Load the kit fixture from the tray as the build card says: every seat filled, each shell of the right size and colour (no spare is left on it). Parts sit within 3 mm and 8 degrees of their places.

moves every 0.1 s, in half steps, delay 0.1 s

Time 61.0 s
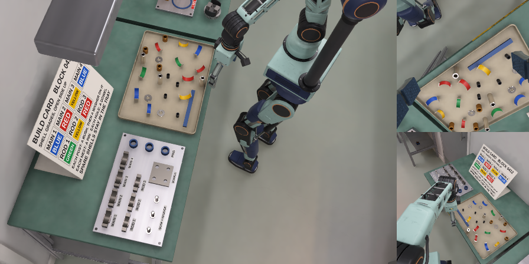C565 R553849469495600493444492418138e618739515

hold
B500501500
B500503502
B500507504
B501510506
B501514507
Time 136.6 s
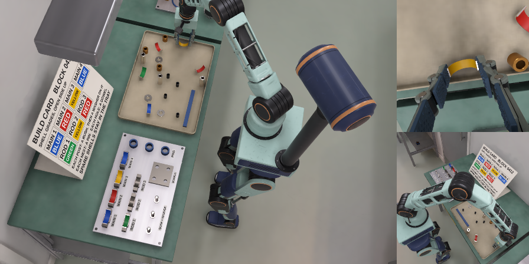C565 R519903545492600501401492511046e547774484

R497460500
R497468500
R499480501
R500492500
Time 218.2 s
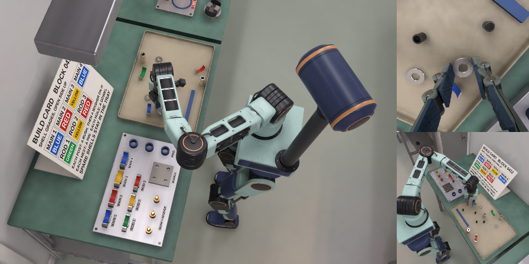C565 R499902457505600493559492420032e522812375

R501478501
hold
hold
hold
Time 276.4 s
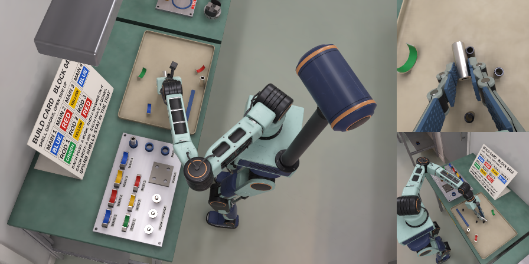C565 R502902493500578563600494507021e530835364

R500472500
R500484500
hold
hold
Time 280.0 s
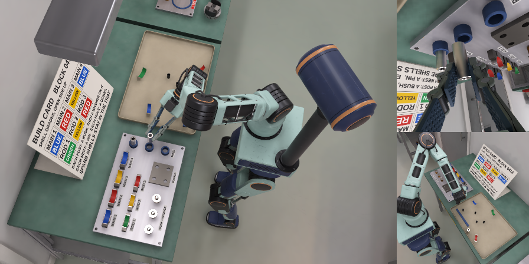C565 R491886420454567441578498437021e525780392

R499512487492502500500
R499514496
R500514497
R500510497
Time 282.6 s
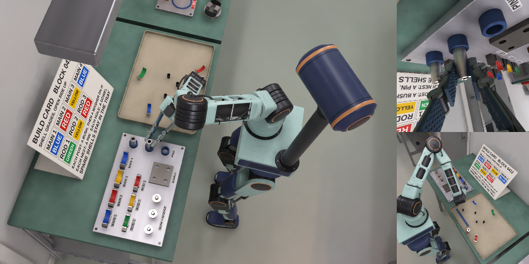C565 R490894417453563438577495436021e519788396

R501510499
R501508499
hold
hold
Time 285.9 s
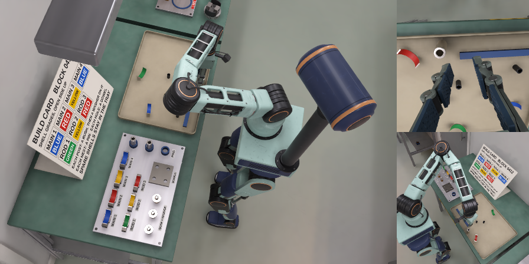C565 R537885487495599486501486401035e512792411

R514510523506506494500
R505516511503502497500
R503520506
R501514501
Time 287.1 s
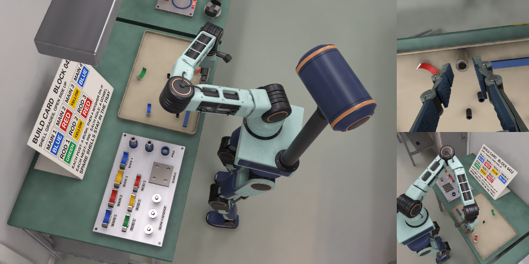C565 R541893493500600491493491401035e509798416

R500522503
R499520501e494516503
R497514503
R499508501
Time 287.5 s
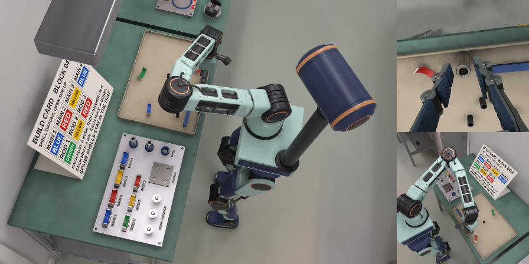C565 R541897493500600491493491401035e508801417

hold
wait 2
R500500500500500500465
hold
hold
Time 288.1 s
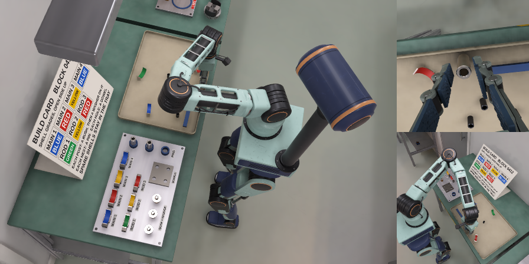C565 R541898493500600491493491401035e507801417

hold
hold
hold
R500496500
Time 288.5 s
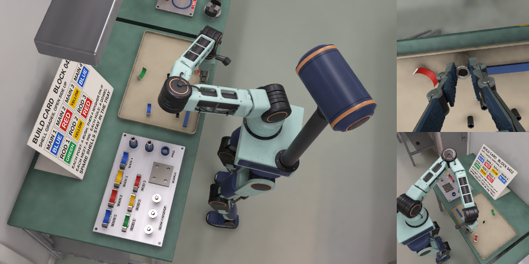C565 R541898493500600491493491401021e507801418

R500486500
R500472500
R501458499
R501454499
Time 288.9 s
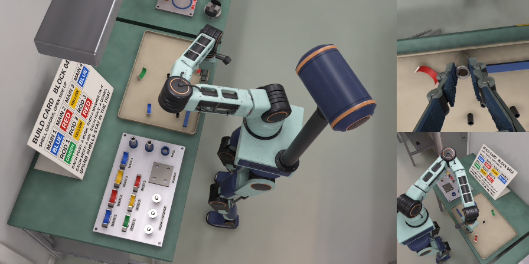C565 R541895493500600491493491401021e508800417

R501464499e504488487
R499480499
R499494499500500500500
hold
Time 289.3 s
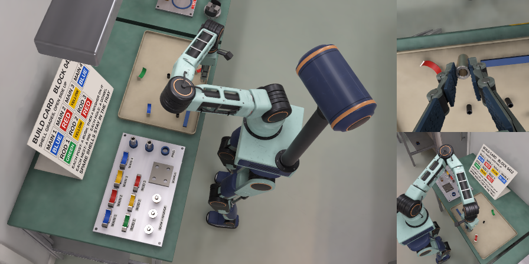C565 R541888493500600491493491401021e509796415

hold
R500490500
R500480497
R497480489
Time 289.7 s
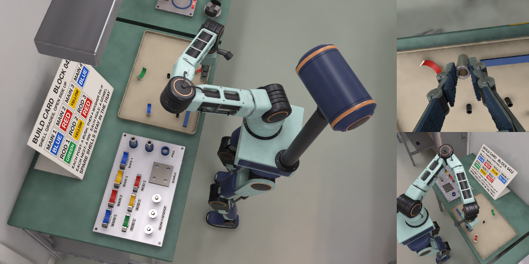C565 R541887493500600492493492401021e510796414

R492486474
R482492453
R471494433e520508414
R463496419
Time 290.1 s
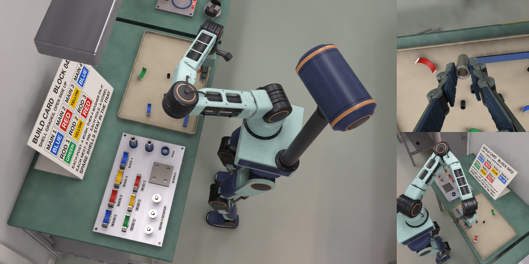C565 R539884487499600492493492401021e512794407

R458498410499500499500
R455500405e553514391
R453500403e560518395
R456502403e564518405
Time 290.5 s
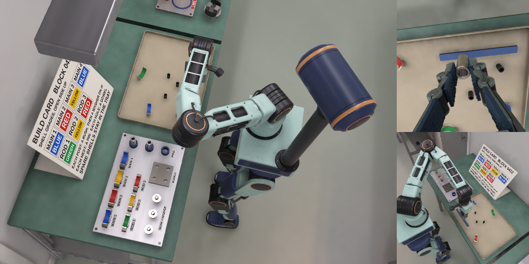C565 R530883468500600492493492401021e521797383

R458502405e569514411
R456498400499500499500e576516418
R454496397e579516426
R456500400e575516439
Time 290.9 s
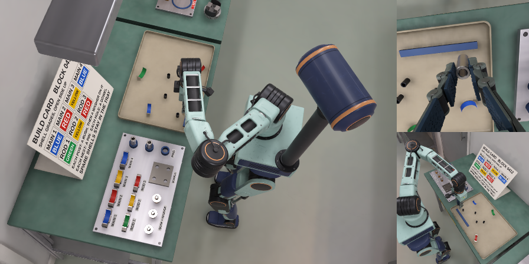C565 R520883447501600492493493401021e537802362

R459504406e567512452
R458502407e561512460
R456498412e551512470
R463498424e540510478
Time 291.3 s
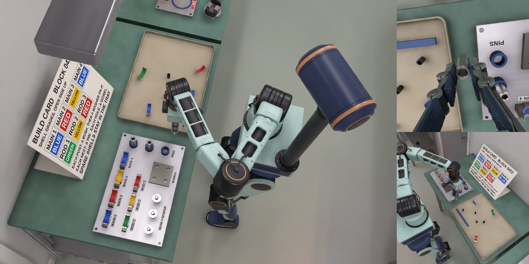C565 R511884426501600493493493401021e552805350

R470500440
R479508461
R489516480
R496520493
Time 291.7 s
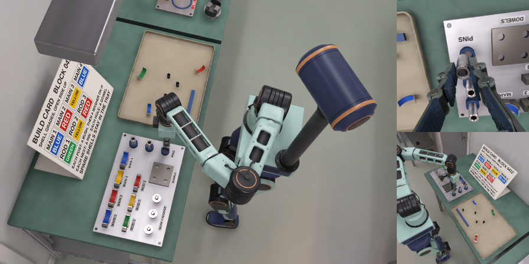C565 R504884413501600492493492401021e559808346

R500518497
R500512500500500500500
R500506500
hold
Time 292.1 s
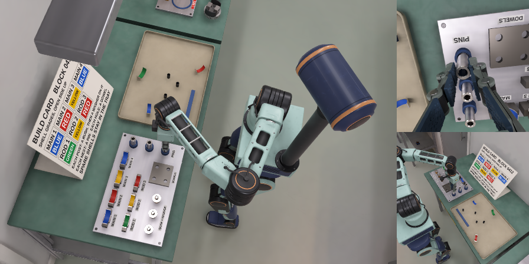C565 R504888411501600492493492401021e559809346

hold
hold
R499504501
R499508501
R500508500
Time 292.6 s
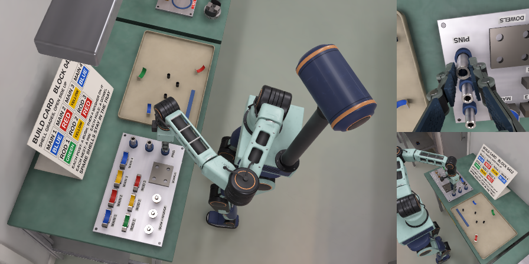C565 R504889412501600492493492401021e559809346

R501506499
R501504499
R501504501
R499504501
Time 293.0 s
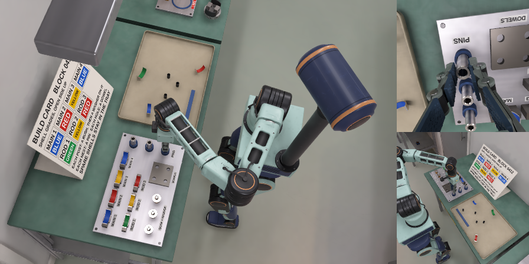C565 R504890411501600492493492401021e559810346

hold
R499502499
R501504499
hold
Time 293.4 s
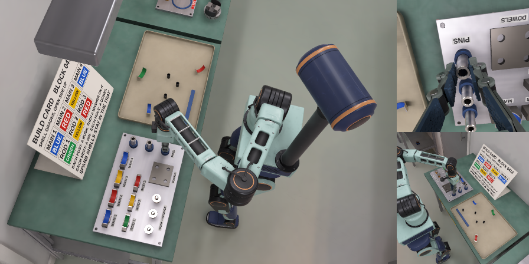C565 R504891411501600492493492401021e559810346

hold
hold
R500504500e499510499
R500510500
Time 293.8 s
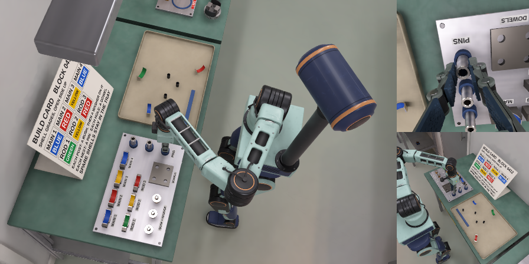C565 R504892411501600492493492401021e559811346

R500514500
R500512500
R500510500
R500508500
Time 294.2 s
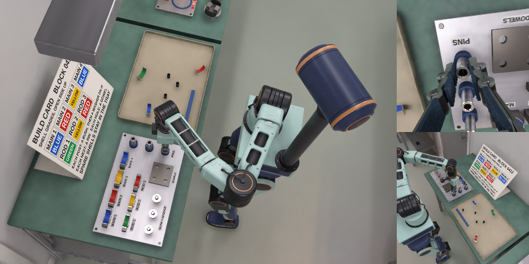C565 R504894411501600492493492401021e558813346

hold
hold
R500502500500500500514
R500502500500500500512
hold
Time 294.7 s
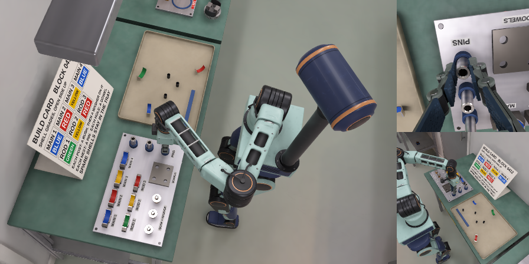C565 R504895411501600492493492401022e558813346

hold
hold
hold
R500488500
R500474500
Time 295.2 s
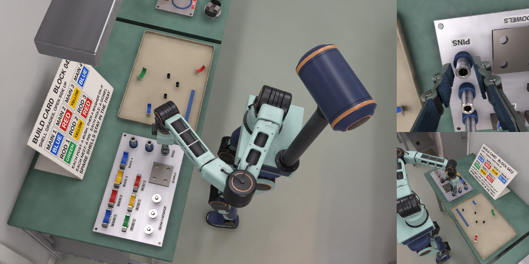C565 R504895411501600492493492401033e558813346

R501460501
R503454506e503480503
R505460517e494484506
R507470533e481484512
